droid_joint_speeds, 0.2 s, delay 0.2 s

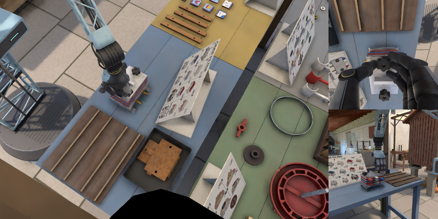R joints -55 55 -55 105 58 53 161, 687 179 142, 0 0 -100, -99 16 0, 31, tips 0 -27 176, 30 20 176, 0 28 178, -30 19 176. Torso joints 580. Base. Camera 1105 -264 1222, -16 38 -91, 89 45 3

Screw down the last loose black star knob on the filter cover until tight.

[-0.01, -0.02, -0.01, 0.00, -0.02, 0.01, 0.01, 0.78, 0.000, -0.025, 0.005, 0.000, 0.006, 0.000, 0.000, 0.025, 0.005, 0.000, 0.000, 0.000, 0.000, 0.000, 0.000, 0.00]
